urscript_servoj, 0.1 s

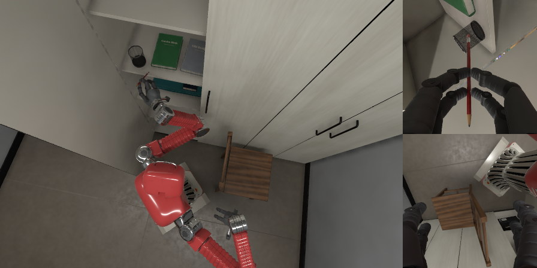R joints 138 73 -77 132 136 -115 -56, 261 -307 1125, 3 3 -100, -61 79 0, 126, tips 18 -74 147, 18 74 147, -18 74 147, -18 -74 147. L joints 99 -6 9 125 -96 -90 -73, 248 499 1365, 3 98 -22, -61 -15 -78, 0, tips 18 7 146, 18 -6 146, -18 -11 147, -18 9 147. Torso joints 335. Camera 152 -114 2365, 19 22 -96, 83 -55 4
servoj([2.4166, 1.2802, -1.3466, 2.2983, 2.3823, -2.0115, -0.9820]) # right
rq_move(0) # right
set_thumb([0.018, -0.074, 0.147]) # right
set_index([0.018, 0.074, 0.147]) # right
set_middle([-0.018, 0.074, 0.147]) # right
set_ring([-0.018, -0.074, 0.147]) # right
servoj([1.7238, -0.1132, 0.1539, 2.1845, -1.6788, -1.5779, -1.2726]) # left
rq_move(255) # left
set_thumb([0.018, 0.007, 0.146]) # left
set_index([0.018, -0.006, 0.146]) # left
set_middle([-0.018, -0.011, 0.147]) # left
set_ring([-0.018, 0.009, 0.147]) # left
set_torso([0.335])

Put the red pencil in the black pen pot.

servoj([1.8353, -0.1052, 0.2071, 2.1121, -1.6023, -1.5594, -1.4575]) # left
set_thumb([0.018, 0.005, 0.144]) # left
set_index([0.018, -0.002, 0.145]) # left
set_middle([-0.018, -0.003, 0.144]) # left
set_ring([-0.018, 0.001, 0.144]) # left
